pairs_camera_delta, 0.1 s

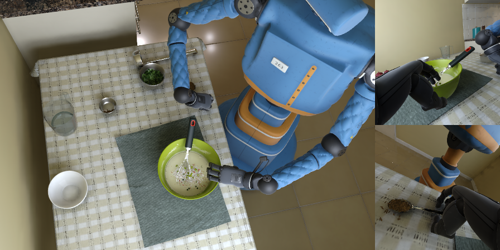R 56 -96 1841, -14 22 96, 99 -1 15, 9, tips 17 28 108, 26 64 109, 6 44 75, -13 40 67. L 123 167 1629, -40 -14 91, 91 7 41, 47, tips 17 -15 124, 26 -78 125, 6 -79 124, -15 -79 121. Camera 1658, 8 -38 -92

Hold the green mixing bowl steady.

R: position x=+0 y=+0 z=+0 grip=-3 thumb thumb_x=+0 thumb_y=+3 thumb_z=+0 index index_x=+0 index_y=-4 index_z=+0 middle middle_x=+0 middle_y=+0 middle_z=+0 ring ring_x=+0 ring_y=+0 ring_z=+0 | L: position x=+0 y=+0 z=+0 grip=-5 thumb thumb_x=+0 thumb_y=-3 thumb_z=+0 index index_x=+0 index_y=+3 index_z=+0 middle middle_x=+0 middle_y=+3 middle_z=+0 ring ring_x=+0 ring_y=+3 ring_z=+0
